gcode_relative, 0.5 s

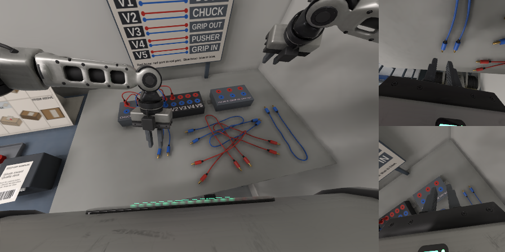R 509 -302 228, 55 -15 -82, -26 -97 0, 24. L 295 98 73, -48 6 -88, -14 -99 0, 23. Base. Head -3 57. Camera 109 -4 463, 54 -3 -84, -6 -100 0

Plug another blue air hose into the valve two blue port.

T2 G91 G1 X3.2 Y-0.5 Z-43.8 A0.1 B-1.2 C-0.9 S22.7
